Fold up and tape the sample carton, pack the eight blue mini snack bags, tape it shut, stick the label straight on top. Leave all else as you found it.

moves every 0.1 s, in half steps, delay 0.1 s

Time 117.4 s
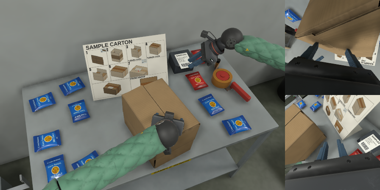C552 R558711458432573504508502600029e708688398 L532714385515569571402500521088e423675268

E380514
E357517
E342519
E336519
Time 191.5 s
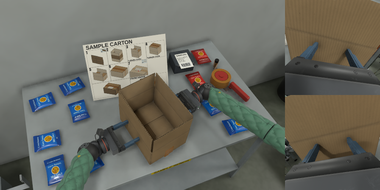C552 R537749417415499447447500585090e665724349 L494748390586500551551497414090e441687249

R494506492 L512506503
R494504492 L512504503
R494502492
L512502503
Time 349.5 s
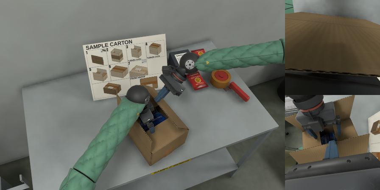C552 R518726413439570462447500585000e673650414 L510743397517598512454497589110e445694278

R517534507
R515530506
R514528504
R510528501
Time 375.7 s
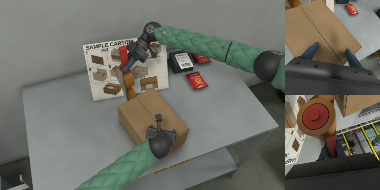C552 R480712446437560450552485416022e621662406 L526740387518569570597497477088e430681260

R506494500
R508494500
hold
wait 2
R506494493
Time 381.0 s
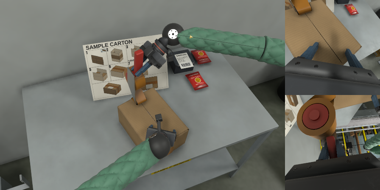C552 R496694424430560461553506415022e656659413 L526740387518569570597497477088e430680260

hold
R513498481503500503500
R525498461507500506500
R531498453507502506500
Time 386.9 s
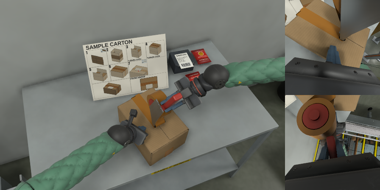C552 R526696379418554480547543423022e696661405 L505740387544571555580497440000e417650260

R544512427517500513500e542540468
R547514426516500510500e541544463
R546516428516498510500e542548459
R543518431514498510500e541548457
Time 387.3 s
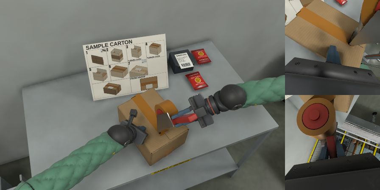C552 R535698365414549488543558430022e706671397 L505740387544571555580497440000e417650260

R540516434512500509500e537550454
R536514441510500509500e534554449
R532514449509500506500e532558444
R529512454507500506500e528558443
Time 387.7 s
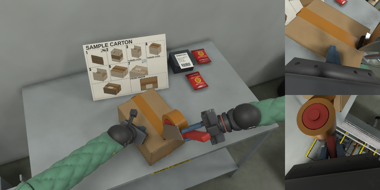C552 R542701354410543493538568437022e714684385 L505740387544571555580497440000e417650260

R525510459503500503500e522550448
R515506475e510530470
R505502489496500499500
R501502496 L502508499
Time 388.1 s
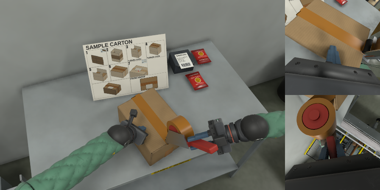C552 R545702349409541494536571440022e718692377 L505740387544571555580497440000e417650260

hold
R503502497
R507502489498498499500
R511504480500498500500e504514485
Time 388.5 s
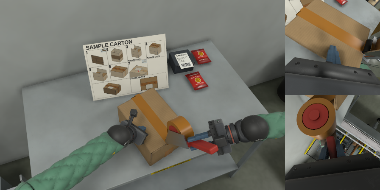C552 R545703348409541494536572440022e719692376 L505740387544571555580497440000e417650260

R515504475500500500500e507524473
R515506475500500500500e508524469
R511502482503500503500e507520473
R509506490e506518477
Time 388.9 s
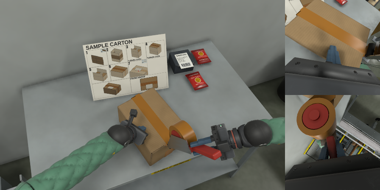C552 R548705344409541494536572440022e721697369 L505740387544571555580497440000e417650260

R503508497e501518482
R499508502e498514485
R496504507e495506495
R497504510
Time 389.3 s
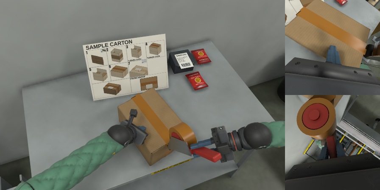C552 R547707344409541494536572440022e721700366 L505740387544571555580497440000e417650260

R498506508
R501510504503500503500
hold
hold
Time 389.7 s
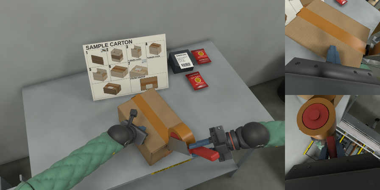C552 R547709345409541494536571440022e721700366 L505740387544571555580497440000e417650261

hold
R499502502
R502510501e498516485
R502514501e500522477
R502516501e500522475
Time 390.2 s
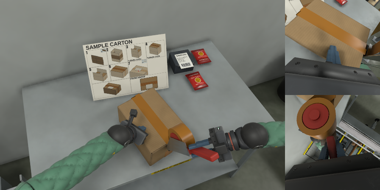C552 R547711345409541494536571440022e721703363 L505740387544571555580497440000e417650260

R499516502e498512483
R499518502
R499516502
R502518501
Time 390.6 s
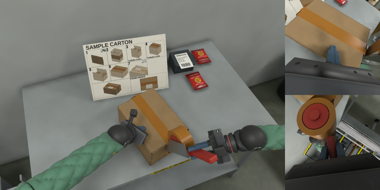C552 R547715345409541493536571440022e722704361 L505740387544571555580497440000e417650261

R502516501 L502510499
R502512501
R501508502 L502508499
R499508502
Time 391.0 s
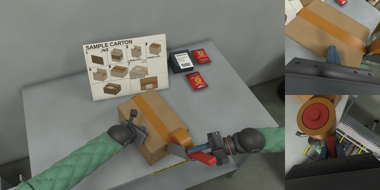C552 R547719345409541494536571440022e722705359 L505740387544571555580497440000e417650261

hold
R500498500
hold
hold
R496490507502500501500e489492520
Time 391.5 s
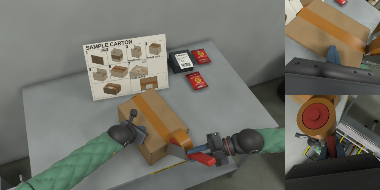C552 R547720345409541493536571440022e722706359 L505740387544571555580497440000e417650261

R490484514497500497500e479488532
R487480519491500494500e473484538
R486478521489502495500e474486536
R486478523489502495500e474486536
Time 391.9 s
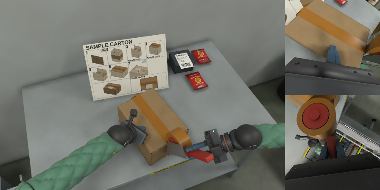C552 R545718348412546490541564435022e718702366 L505740387544571555580497440000e417650261

R486480523491502495500e472486534
R488482522493500496500e476486529
R489484520495500497500e477488525
R489484520495502497500
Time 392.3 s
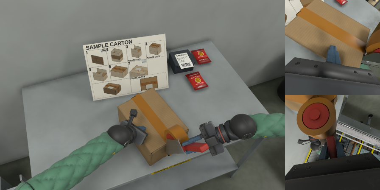C552 R543715352415550484545554428022e714699373 L505740387544571555580497440000e417650260

R489486520495502497500
R493490517
hold
hold
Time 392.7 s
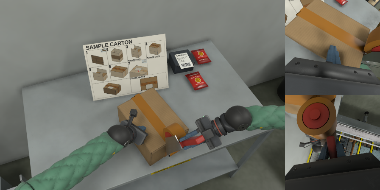C552 R541714354417553480547546425022e711697376 L505740388544571555580497440000e417650260

hold
R505490495
R512484485
R523474469509502506500
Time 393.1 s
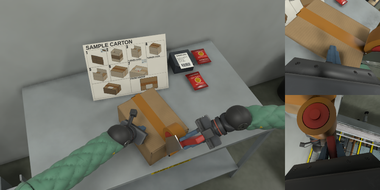C552 R541713354417552482546548426022e712698374 L505740388544571555580497440000e417650260

R533464463507500504500e523492492 L505506497
R544444476510496501500e527466514 L503500497
R550428499513494497500e530442533 L503490497
R554422521516492494500e534424542 L502474494
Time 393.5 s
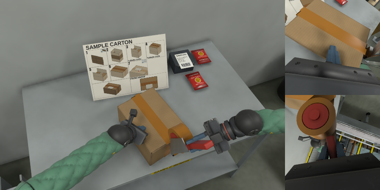C552 R548705349416552485546553429022e718694375 L505740387544571555580497440000e417650260

R557430534519490493500e539414541 L498458493
R564452548521488491500e549408534 L484454483
R569478558523488490500e556410521 L469456475
R571498567523488490500e560416510 L461460469
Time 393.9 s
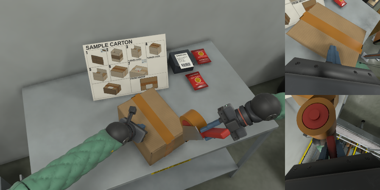C552 R560694357421560486554558439022e729676381 L503733385544571555580497440000e415644255

R570510571524488488500e556426500 L458464470
R568518572524488488500e549436495 L462474473
R568522572526488488500e544442489 L464474478
R566524570524488488500e540450488 L476482483
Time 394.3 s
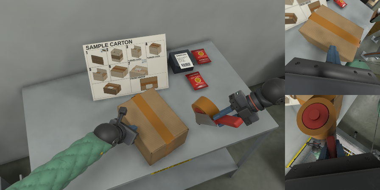C552 R574697372428568490564561454022e741662380 L494726380544571555580497440000e413637247

R570524573524488488500e539454486 L480484489
R570524571524488488500e535460485
R569522568526488488500e531464485 L499496496
R564522569526488488500e524468488
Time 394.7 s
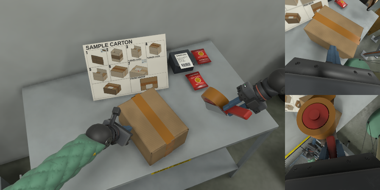C552 R588703387435576495573561471022e749652376 L491724378544571555580497440000e412636244

R561524574526488488500
R556526575526488488500 L501498498
R554530577526488488500
R554534577526488486500
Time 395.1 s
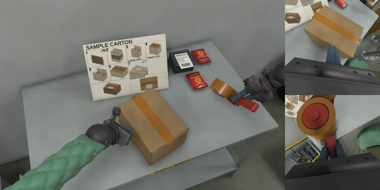C552 R600709402442581503580558488022e754647373 L491724378544571555580497440000e412636244

R552538576526488486500
R549538573526488486500
R547538573526486486500e495500505
R543540570528486487500e492502508
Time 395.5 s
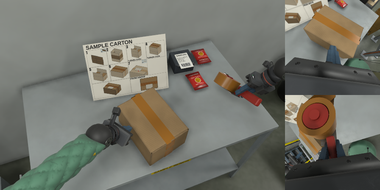C552 R611718419449585512586550505022e755646372 L491724378544571555580497440000e412635244

R541542571528488489500e487508509
R539540571526488488500e488512507
R541538571526488486500
R540538573528486487500
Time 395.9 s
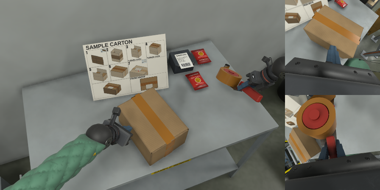C552 R619727434456587523589540522022e755646373 L491724378544571555580497440000e412635244

R537538572528486489500
R535538571528488489500
R534542573528488487500
R534548573526488486500
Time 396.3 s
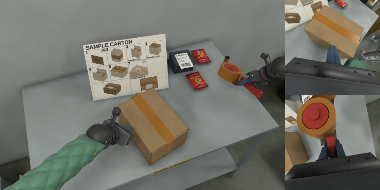C552 R627736450461585535589526537022e753649373 L491724378544571555580497440000e412635244

R531552570526488488500
R521558561523488490500e468532520
R512564555521490491500e461538523
R505572549519492493500e455548521
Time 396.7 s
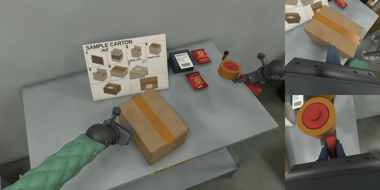C552 R633748465465582545587511548022e748655376 L491724378544571555580497440000e412636244

R500578537516494494500e454554517
R498572522513496497500
R498562508
R498544499
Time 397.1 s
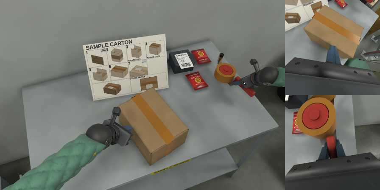C552 R633764473467580551586502552022e742664377 L491724378544571555580497440000e412635244

R499530496
R497514495
hold
hold
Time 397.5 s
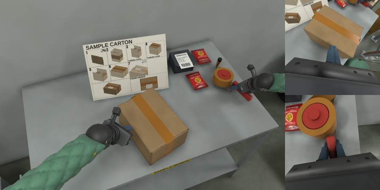C552 R633771472467580551586503552022e740667377 L491724378544571555580497440000e412635244

R501494498502498501500
hold
hold
hold
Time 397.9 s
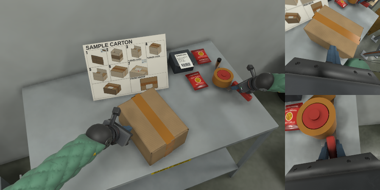C552 R633771472467580551585502552022e740666377 L491724378544571555580497440000e412635244

hold
R499494498
R497494497 L499498496
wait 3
R501496498
R499500498
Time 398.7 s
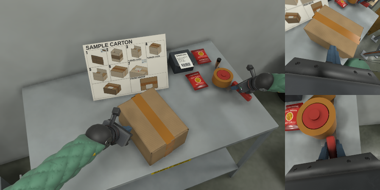C552 R633771472467580551585502552022e740667377 L490724378544571555580497440000e412635244

R499502498
R499502498
R501502498
R499502498
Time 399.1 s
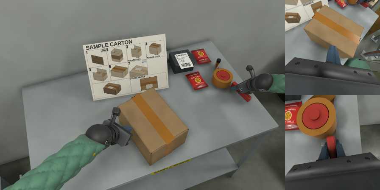C552 R633773472467580551585502552022e739668377 L490724378544571555580497440000e412635244

R499502498
R497500497
R499498498
hold
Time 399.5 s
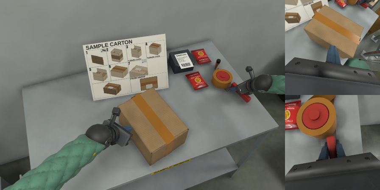C552 R632774472467580551585502552022e739668377 L490724378544571555580497440000e412635244

R501494496
hold
hold
hold
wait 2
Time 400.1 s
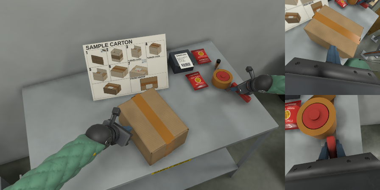C552 R632773472467580551585502552022e739668377 L490724378544571555580497440000e412635244

R499496498500500500528
hold
hold
hold
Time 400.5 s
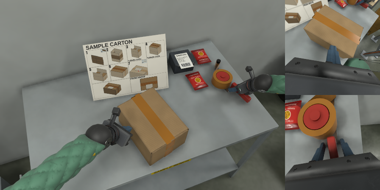C552 R632773472467580551585502552050e739668377 L490724378544571555580497440000e412635244

hold
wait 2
R504488493
R508478486
R514466479
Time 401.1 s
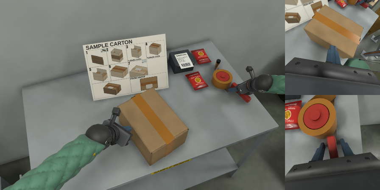C552 R633772471467580551585502552050e741667376 L490724378544571555580497440000e412635244

R517456474500500500496
R515440467
R510430463500500500487
R498424468
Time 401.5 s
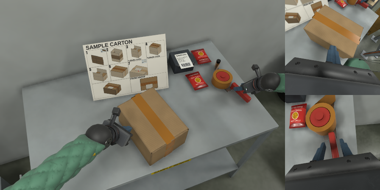C552 R636761465467580551585502552037e748661373 L490724378544571555580497440000e412635244

R488422476499500502493e511470505
R481430485e503474511
R482442489500500500496
R486456490
